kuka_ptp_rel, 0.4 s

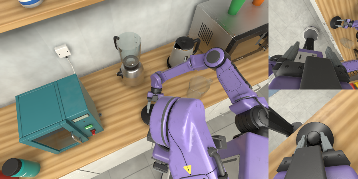R joints 101 59 35 83 146 69 38, 456 -301 48, -12 73 -67, 99 15 0, 49. L joints 166 4 56 78 27 -121 94, 358 -17 549, 0 0 -100, 0 -100 0, 94. Torso joints 841. Camera 381 78 1008, 22 -44 -87, -93 -35 -5

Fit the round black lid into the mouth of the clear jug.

R: PTP_REL {A1 5.82, A2 3.22, A3 -1.84, A4 4.50, A5 -2.32, A6 -0.61, A7 4.48}
R: GRIP(39.5)
L: PTP_REL {A1 0.16, A2 0.15, A3 0.04, A4 0.24, A5 -0.02, A6 0.08, A7 0.01}
